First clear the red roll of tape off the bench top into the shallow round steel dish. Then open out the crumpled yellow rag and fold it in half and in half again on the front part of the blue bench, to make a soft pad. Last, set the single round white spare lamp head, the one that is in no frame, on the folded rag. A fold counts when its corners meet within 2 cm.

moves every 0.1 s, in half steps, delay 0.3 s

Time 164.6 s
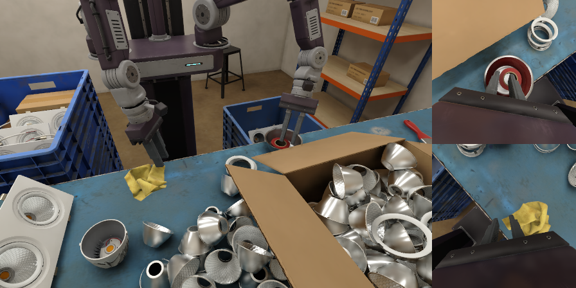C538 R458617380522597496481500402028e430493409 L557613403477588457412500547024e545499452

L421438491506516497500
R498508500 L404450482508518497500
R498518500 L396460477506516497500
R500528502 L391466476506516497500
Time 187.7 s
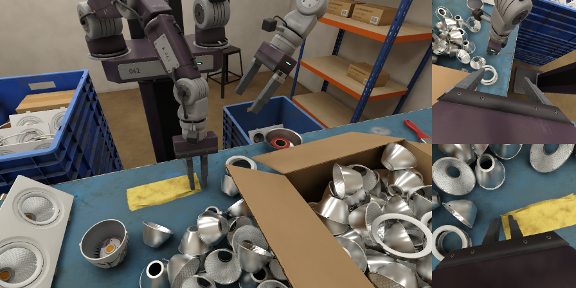C538 R486624361503596474404495471020e452513412 L519575395448584484471500596100e523482449

R498502502500500500495
hold
R498502502500500500497
hold
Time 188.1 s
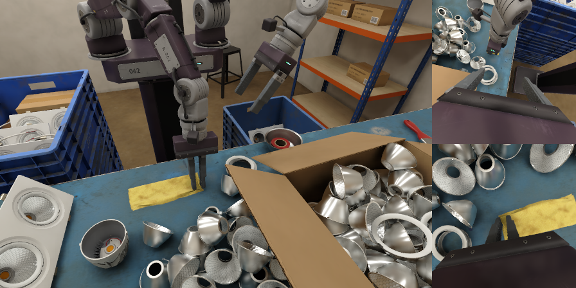C538 R486624361502596474404494472009e453513412 L519575395448584484471500596100e523482449

R500502502500500498497
hold
hold
R498494500
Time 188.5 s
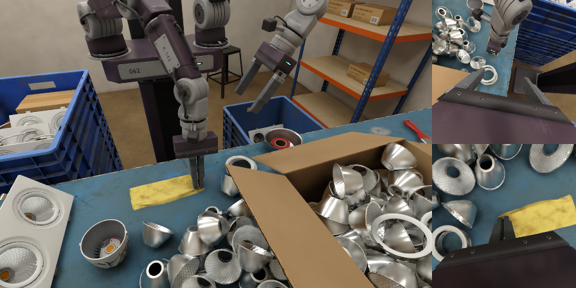C538 R486624361502596473404494472002e453513412 L519575395448584484471500596100e523482449

R496480500
R494468501500500500505
R492462501
R494470501
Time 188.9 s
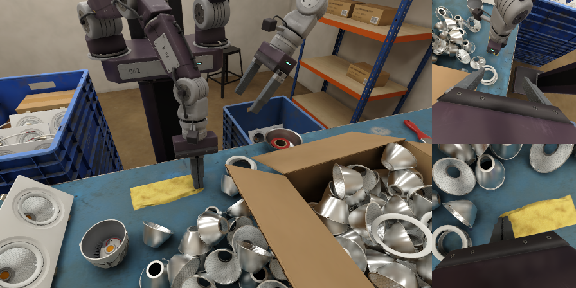C538 R486623361502596473404495472002e452512412 L519575395448584484471500596100e523482449

R496484500
hold
hold
hold
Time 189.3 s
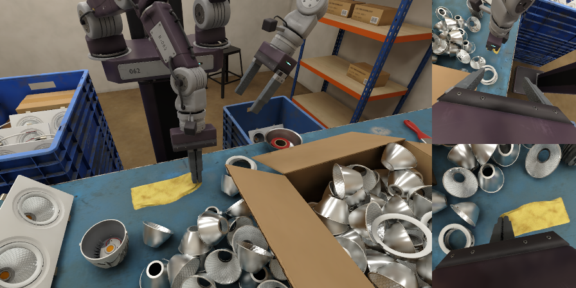C538 R485617361502596473404495472002e451508413 L519575395448584484471500596100e523482449

hold
hold
R492492501502498498500
R484484497503498494500
R471472493505498488500
